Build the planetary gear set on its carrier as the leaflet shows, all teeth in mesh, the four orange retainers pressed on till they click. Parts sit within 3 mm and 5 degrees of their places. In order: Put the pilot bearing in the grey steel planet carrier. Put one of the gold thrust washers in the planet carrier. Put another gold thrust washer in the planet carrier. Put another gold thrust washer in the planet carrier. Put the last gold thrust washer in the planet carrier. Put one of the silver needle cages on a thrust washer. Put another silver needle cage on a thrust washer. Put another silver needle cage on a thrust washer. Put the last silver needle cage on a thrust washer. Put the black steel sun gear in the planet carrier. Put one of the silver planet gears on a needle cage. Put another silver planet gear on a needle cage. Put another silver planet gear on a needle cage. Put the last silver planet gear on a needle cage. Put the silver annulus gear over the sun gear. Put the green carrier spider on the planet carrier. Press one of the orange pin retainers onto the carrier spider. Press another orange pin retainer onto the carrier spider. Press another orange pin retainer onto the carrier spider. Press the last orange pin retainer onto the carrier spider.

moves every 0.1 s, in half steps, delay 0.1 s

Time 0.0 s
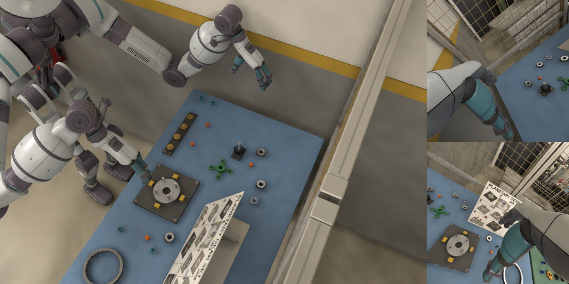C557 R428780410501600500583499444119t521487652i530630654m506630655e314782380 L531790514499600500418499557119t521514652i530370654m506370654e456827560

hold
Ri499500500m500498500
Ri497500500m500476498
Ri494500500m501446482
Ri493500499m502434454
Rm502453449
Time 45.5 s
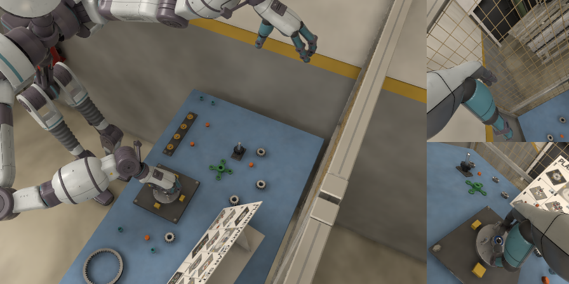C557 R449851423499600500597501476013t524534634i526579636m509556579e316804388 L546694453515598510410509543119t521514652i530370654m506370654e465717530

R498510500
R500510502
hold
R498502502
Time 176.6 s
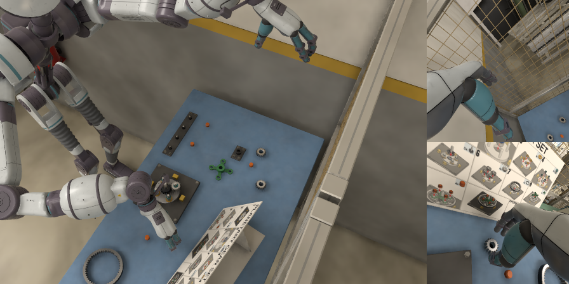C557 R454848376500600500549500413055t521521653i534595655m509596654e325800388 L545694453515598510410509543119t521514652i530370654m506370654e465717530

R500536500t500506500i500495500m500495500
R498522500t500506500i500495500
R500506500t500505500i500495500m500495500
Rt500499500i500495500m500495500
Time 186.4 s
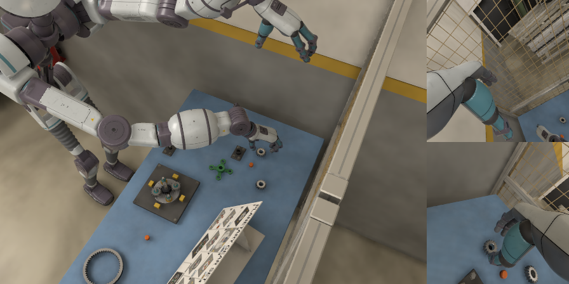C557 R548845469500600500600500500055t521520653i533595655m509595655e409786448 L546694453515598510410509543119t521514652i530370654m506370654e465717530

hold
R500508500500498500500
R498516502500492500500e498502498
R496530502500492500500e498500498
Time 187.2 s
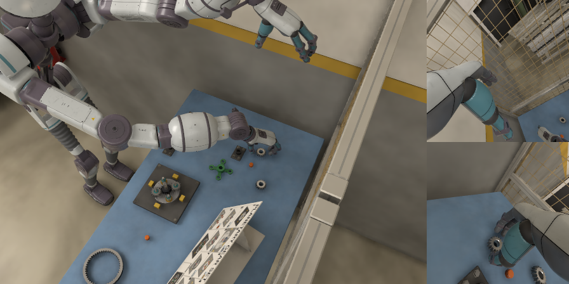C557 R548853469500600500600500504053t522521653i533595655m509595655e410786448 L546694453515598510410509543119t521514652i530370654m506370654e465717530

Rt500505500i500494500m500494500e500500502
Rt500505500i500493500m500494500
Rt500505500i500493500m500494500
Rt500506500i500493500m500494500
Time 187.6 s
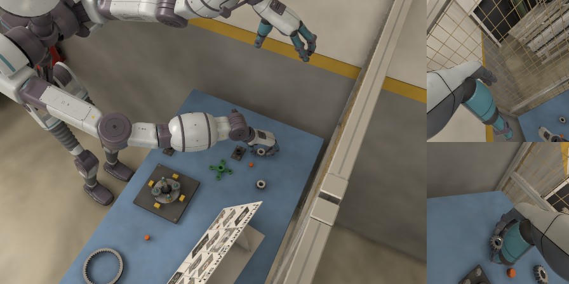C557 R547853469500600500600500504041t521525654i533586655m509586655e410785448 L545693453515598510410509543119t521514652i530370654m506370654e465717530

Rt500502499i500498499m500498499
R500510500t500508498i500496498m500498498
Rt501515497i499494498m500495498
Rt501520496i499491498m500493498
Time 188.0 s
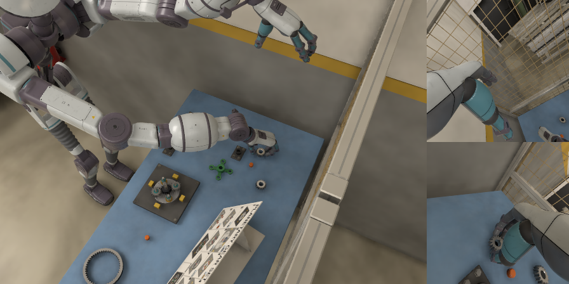C557 R547853469500600500600500504037t521526653i534583654m509583654e410785448 L545694453515598510410509543119t521514652i530370654m506370654e465717530

hold
R502506500m500493498
R502500500e500492494
R502488500e500484490
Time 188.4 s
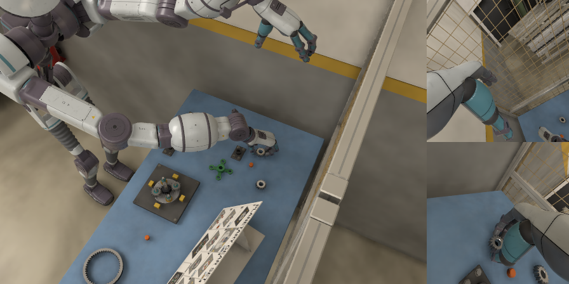C557 R547853469500600500600500504035t521527653i534582654m509583654e410785448 L545694453515598510410509543119t521514652i530370654m506370654e465717530

R502474500e500482486
R488458496502498498500e488484466
R464452488502496500500e469494438
R436454473500494500500
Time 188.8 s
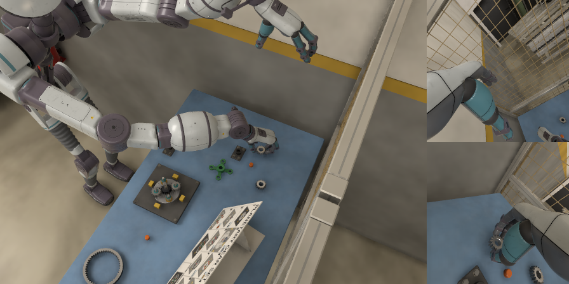C557 R546848469500600500600500504035t521528653i534582655m509583654e409782445 L546694454515598510410509543119t521514652i530370654m506370654e465717530

R412466465500492500500
R397472457502490500500
R393474457502490502500t502517497e413498389
R390476459502490502500e413494401
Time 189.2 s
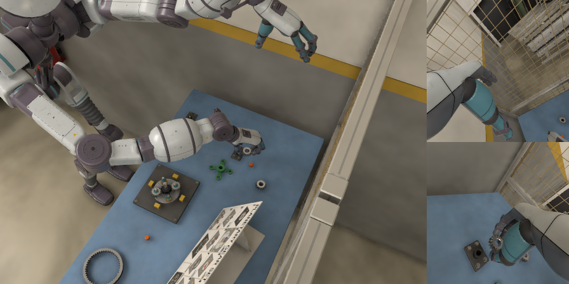C557 R529842462501600500600499510035t521528653i534582655m509583655e396783424 L546694453515598510410509543119t521514652i530370654m506370654e465717530

R392476463502490502500e413492411
R392476461502490502500e411492417
R390478461502490504500
R391478457500490504500
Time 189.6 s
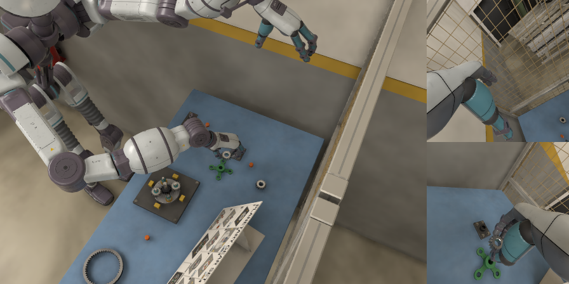C557 R507837455501600500599499516035t521528653i534582655m509583655e378781405 L546694453515598510410509543119t521514652i530370654m506370654e465716530

R393476457500490502500
R392476459502490502500e405484441
R392476461502490502500
R392474459500490502500
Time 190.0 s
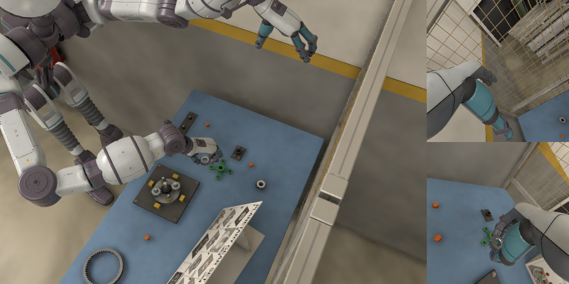C557 R485833447501600500597499523035t521528653i534582655m509583654e358780392 L546694453515598510410509543119t521514652i530370654m506370654e465717530

R390478459500490504500
R392478459500490504500e394480459
R392478459502490502500e394476465
R398486461502492502500
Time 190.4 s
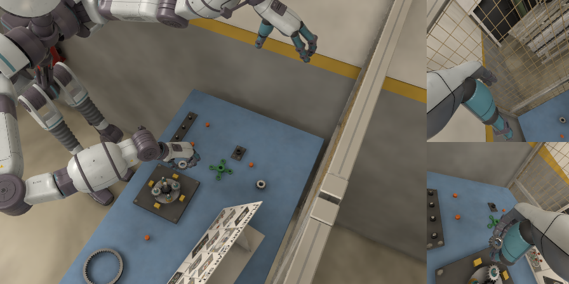C557 R464829439501600500596499529035t521528653i534582655m509583654e337777383 L546694453515598510410509543119t521514652i530370654m506370654e465717530

R406502463502492502500
R430522473500492502500
R462542486
R488548496
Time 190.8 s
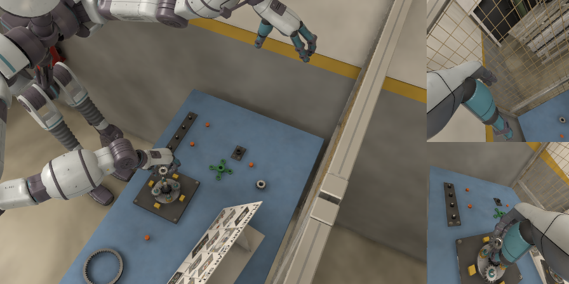C557 R447830433501600500594499534035t521528653i534582655m509583654e318775379 L545693453515598510410509543119t521514652i530370654m506370654e465717530

R500538498500498502500t503517496
R502520498
R500508500
hold
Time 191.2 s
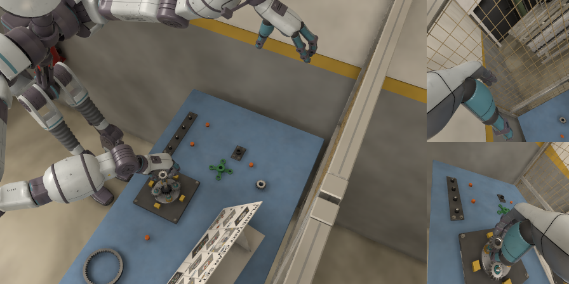C557 R447837433500600500594500535035t522528653i534583655m509583654e317778379 L546694453515598510410509543119t521514652i530370654m506370654e465717530

hold
hold
hold
R498502500500502500500
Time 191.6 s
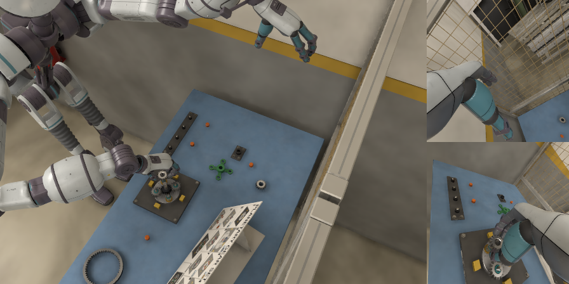C557 R446837433500600500594500535035t523528653i534583655m509583654e317778379 L545694453515598510410509543119t521514652i530370654m506370654e465716530

R496506500500504500500
R496508500
R498510500
R500510500e502498500
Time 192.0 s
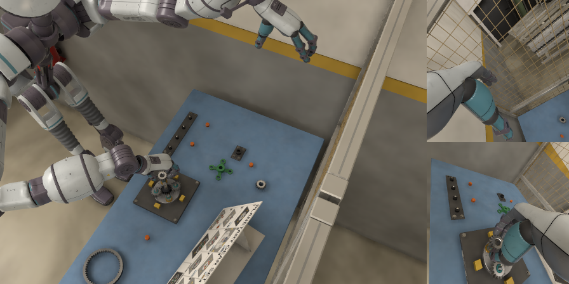C557 R446838433500600500594500534035t523528653i534583655m509583654e316779379 L546694453515598510410509543119t521514652i530370654m506370654e465717530

R500512500e502498500
R502510500
R500510500
R500510500
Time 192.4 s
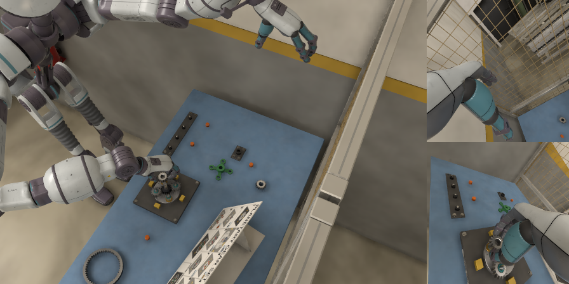C557 R446841433500600500594500534035t523528653i534583655m509583654e316779379 L546694453515598510410509543119t521514652i530370654m506370654e465717530

R498510500t501517497
R498510502
R500510502
R500510500
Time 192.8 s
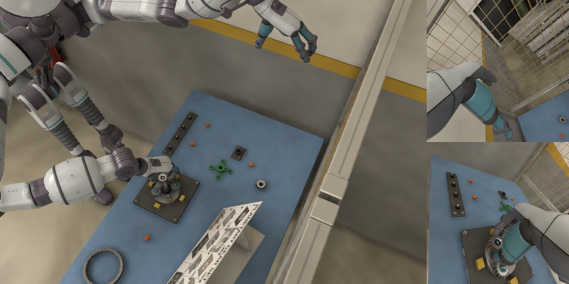C557 R446843433500600500594500534035t522528653i534583655m509583654e316780380 L546694453515598510410509543119t521514652i530370654m506370654e465717530

R500510500
R500510500
R500510500
R500510500
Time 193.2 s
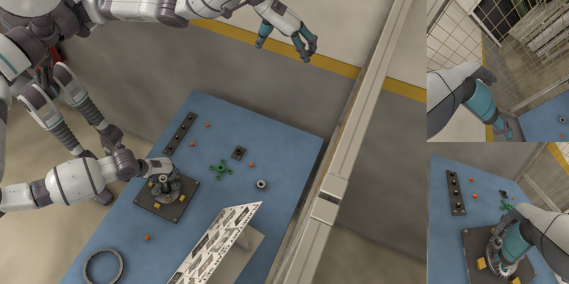C557 R446845433500600500594500534035t522528653i534583655m509583654e316781380 L546694453515598510410509543119t521514652i530370654m506370654e465717530

R500510500
R500508500
R500506500
hold
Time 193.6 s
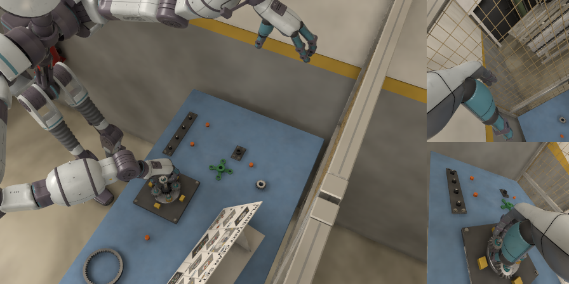C557 R446847433500600500594500534035t522528653i534583655m509583654e316782380 L546694453515598510410509543119t521514652i530370654m506370654e465717530

hold
hold
Rt500509499i499495499m500496499
Rt500499500i500499500m500499500
R500498500i500501500m500501500
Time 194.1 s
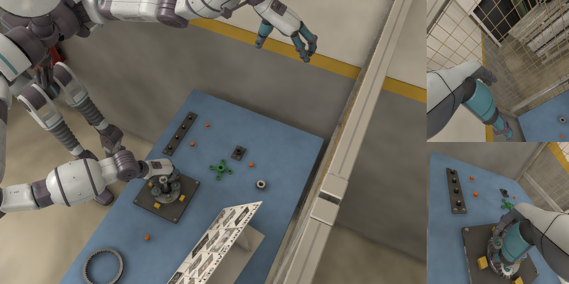C557 R446847433500600500594500534036t522527654i534583655m509583655e316782380 L546694453515598510410509543119t521514652i530370654m506370654e465717530

hold
Rt500500499i500501500m500501500
R498498500i500501500m500501500
R500486500t500496500i500505500m500505500
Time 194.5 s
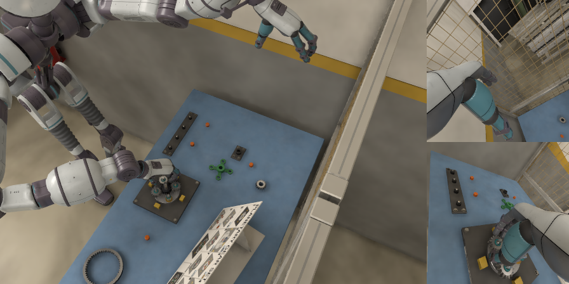C557 R446847433500600500594500534039t522525653i534585655m509585655e316782380 L546694453515598510410509543119t521514652i530370654m506370654e465717530

R500470500i500506499m500507499
R500448500t500499500
R502432500t500502500i500502500m500502500e506468494
R520422500500504500500t500503500e520464494
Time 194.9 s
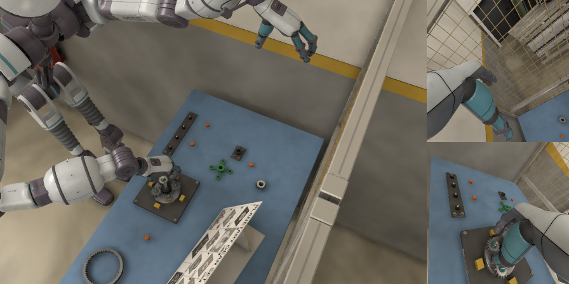C557 R446840433500600500594500534048t522523653i534590654m509591654e316780380 L546694453515598510410509543119t521514652i530370654m506370654e465717530

R542424498500508500500t500499500i500503500m500502500
R574452499500512502500t499496500i500505500m500504500
R600482499500514502500
R614508499500516502500e602508525
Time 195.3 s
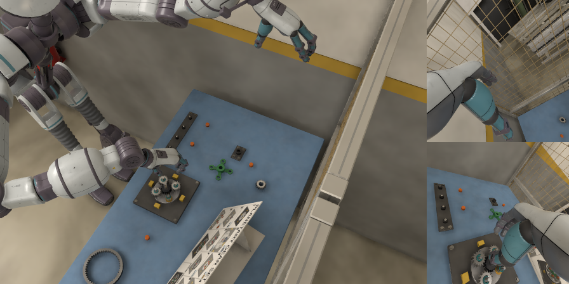C557 R456827432500600500596500528052t521522653i534594655m509594654e323774380 L545693453515598510410509543119t521514652i530370654m506370654e465717530

R614516497500516500500t500499500e598508529
R612520497500516498500e596510533
R610522499498516498500e592512537
R610524499498516498500e593514543
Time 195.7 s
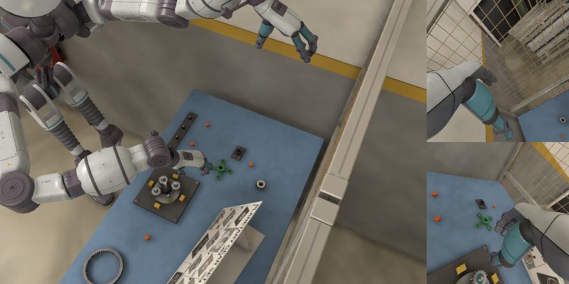C557 R479830432499600501598501517054t521521653i534595655m509595654e344776385 L546694453515598510410509543119t521514652i530370654m506370654e465717530

R612522499498516498500e591512547
R612526499498516498500e591512553
R612524497498516498500e591508557
R612524497498516498500e591506563
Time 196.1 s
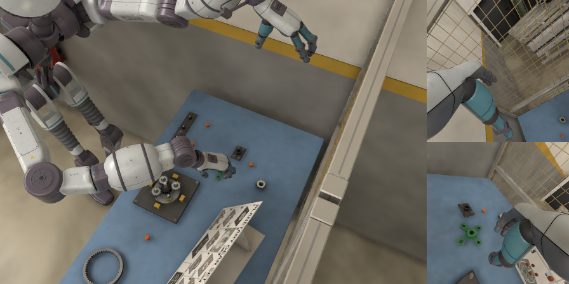C557 R501834431499600501600501507054t521521653i534595655m509595654e363778394 L546694453515598510410509543119t521514652i530370654m506370654e465717530

R610524497498516498500e591506571
R612524499498516496500e593506579
R612522499496516496500e593502587
R602526499496516498500e589502593
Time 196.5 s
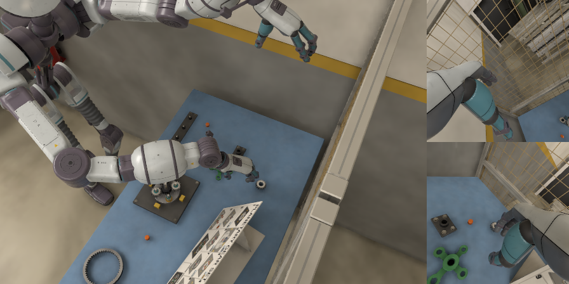C557 R523838430499600502600501496054t521520653i534596655m509595654e382779408 L545693453515598510410509543119t521514652i530370654m506370654e465716530

R592524499496516498500e583498595
R576522497498516498500e569496587
R558524499498514498500e555500577
R536524498496512498500e533504552
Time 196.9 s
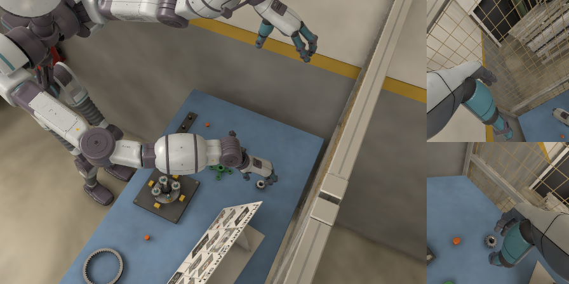C557 R541842430498600502599502485054t521520653i534596655m509595654e400778427 L546694453515598510410509543119t521514652i530370654m506370654e465716530

R520520498496508496500e516504530
Re504504510
hold
R500504500
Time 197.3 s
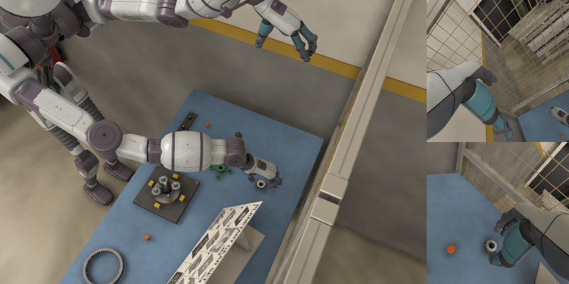C557 R544845430500600500598500481054t521520653i534596655m509595654e405779435 L546693453515598510410509543119t521514652i530370654m506370654e465716530

hold
hold
hold
R500504500500492500500
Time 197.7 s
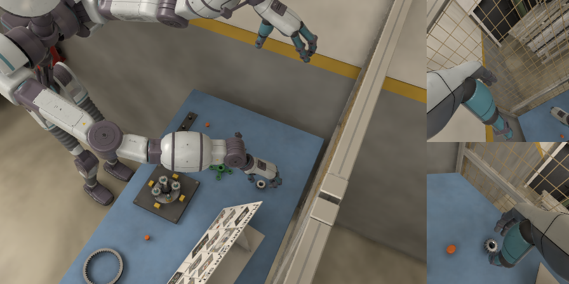C557 R545846430500600500598500481054t521520653i534596655m509595654e405779435 L546694453515598510410509543119t521514652i530370654m506370654e465717530

R502508502500482500500
R504514502500476500500
R504516502500476500500
R502528500
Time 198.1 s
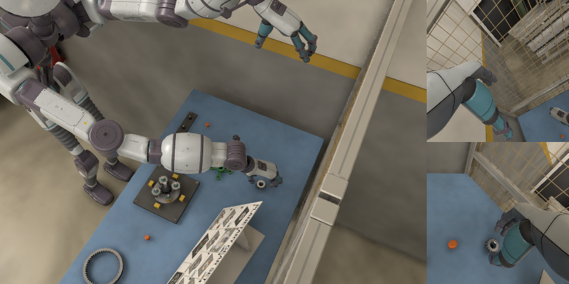C557 R545847430500600500600500493054t521520653i534596655m509595654e406780438 L545694453515598510410509543119t521514652i530370654m506370654e465716530

R500540502500494500500t500502500i500498500m500498500
R498536500t500505500i500495500m500495500
R500520500t500505500
R500510500t500505500i500495500m500495500
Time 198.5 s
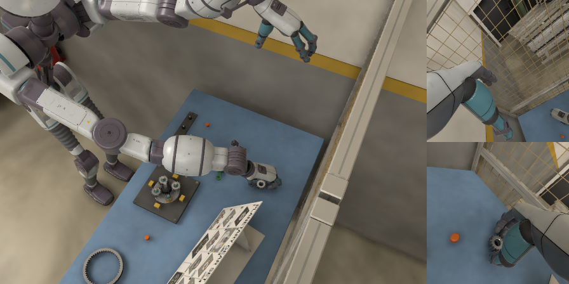C557 R545853430500600500600500498049t521522653i534592655m509592654e407783442 L546694453515598510410509543119t521514652i530370654m506370654e465717530

Rt500505500i500495500m500495500
Ri500495500m500495500
Rt501505500i500495500m500495500
Rt501506500i500495500m500495500
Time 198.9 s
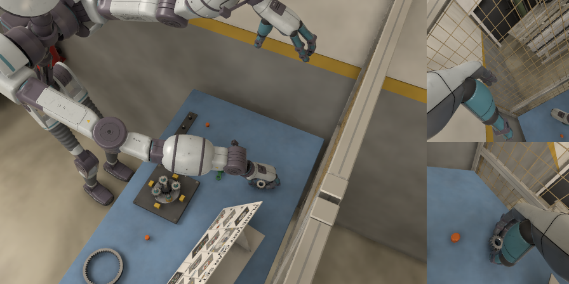C557 R545853430499600500600501498042t521524653i534587655m509586654e408783443 L545693453515598510410509543119t521514652i530370654m506370654e465717530

R502510498i500495500m500495500
Rt501507500i500495500m500501500
Rt500504500i500499500m500499500
Rt501510498i499497499m499497499
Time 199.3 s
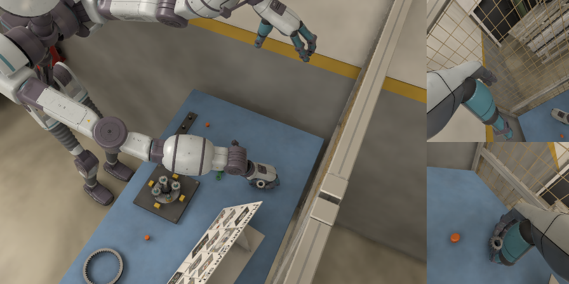C557 R545853430499600500600501498038t521524654i534582655m510583655e408783443 L545693453515598510410509543119t521514652i530370654m506370654e465717530

Rt501516497i499494498m499493498
R502504498t502520496i499492498m499492497
R502498498
R502482498t502519496i499492498m500492497
R498466498
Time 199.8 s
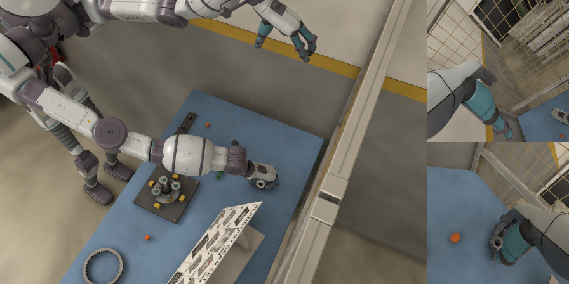C557 R545853430499600500600501498035t521527653i534582655m509582654e408783442 L545694453515598510410509543119t521514652i530370654m506370654e465717530

R478452496i499491498
R450450491e443490401
R420458481e415494375
R400466479e401496373
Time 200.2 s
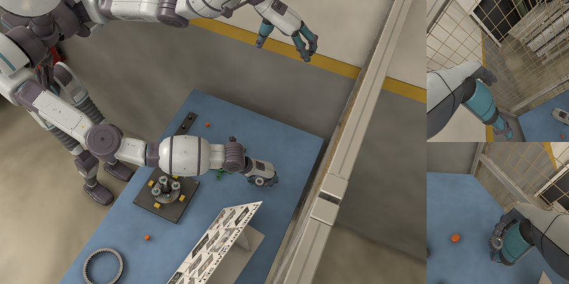C557 R541846430500600499600500497035t521527653i534582655m509582654e401781431 L546694454515598510410509543119t521514652i530370654m506370654e465716530

R388474477
R386472479
R386470479
R388472481e403490423
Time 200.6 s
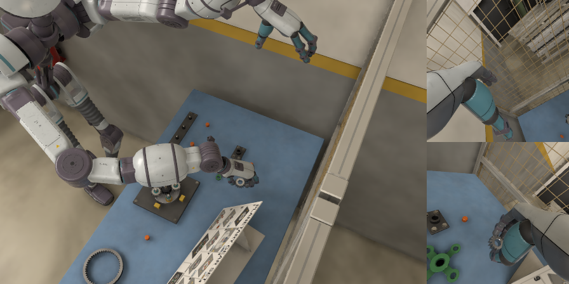C557 R520840425501600499600499497035t521527653i534582655m509582654e380781407 L546694453515598510410509543119t521514652i530370654m506370654e465716530

R388472479e403486431
R388474479e401486437
R388474477e399488443
R388474479e401486449
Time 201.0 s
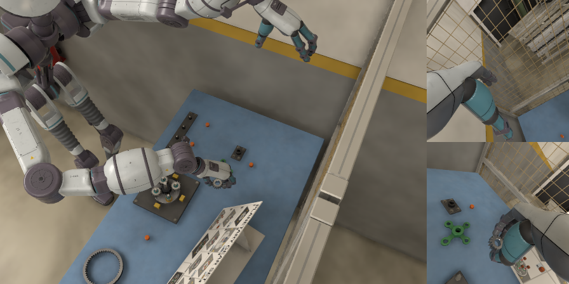C557 R498834422501600499600499497035t521527653i534582655m509582654e360779393 L546693453515598510410509543119t521514652i530370654m506370654e465716530

R388472479e399484455
R388474479e396484459
R388476479e396482465
R388482479e396484471
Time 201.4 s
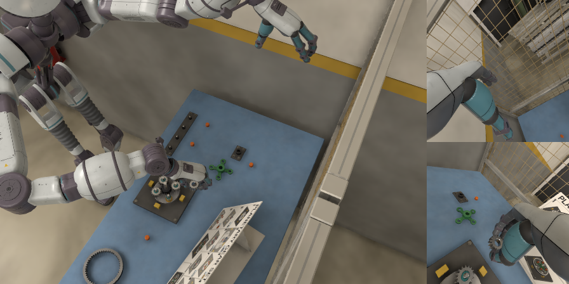C557 R475829418501600499600499497035t521527653i534582655m509582654e339776383 L546693453515598510410509543119t521514652i530370654m506370654e465716530

R398494481e402488477
R412512483e414496485
R444534489500500502500e446506493
R476544494
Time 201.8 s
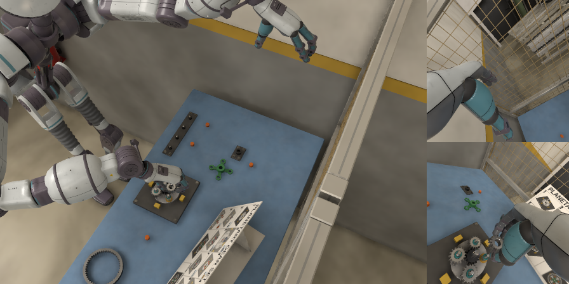C557 R455828415500600500600500497035t521527653i534582655m509582654e319774379 L545694453515598510410509543119t521514652i530370654m506370654e465717530

R494546500
R502530498
R502514498
hold
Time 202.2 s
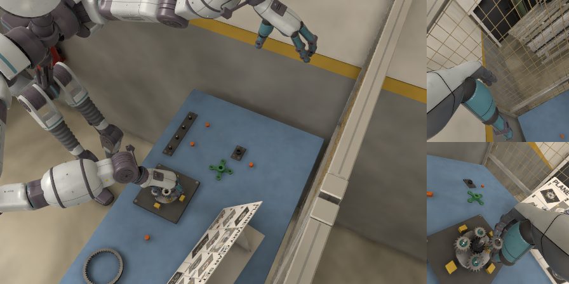C557 R452836414500600500600500497035t521527653i534582655m509582654e316777379 L546694453515598510410509543119t521514652i530370654m506370654e465717530

hold
hold
hold
R502500500500502500500
